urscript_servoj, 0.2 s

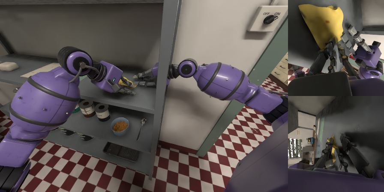R joints 35 78 8 113 91 -37 -107, 667 -257 945, 71 57 -41, -28 -31 -91, 19. L joints 92 27 -29 102 -117 84 -89, 615 -186 943, 21 -67 -71, 25 -66 70, 12. Torso joints 294. Camera 213 -42 1231, 68 -38 -62, -48 -87 0
servoj([0.6077, 1.3651, 0.1431, 1.9794, 1.5876, -0.6432, -1.8660]) # right
rq_move(216) # right
servoj([1.6073, 0.4742, -0.5036, 1.7718, -2.0433, 1.4710, -1.5604]) # left
rq_move(232) # left
set_torso([0.294])

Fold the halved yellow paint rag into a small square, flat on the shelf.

servoj([0.6096, 1.3654, 0.1410, 1.9783, 1.5871, -0.6442, -1.8664]) # right
rq_move(217) # right
servoj([1.5965, 0.4895, -0.4964, 1.7905, -2.0325, 1.4783, -1.5591]) # left
rq_move(231) # left
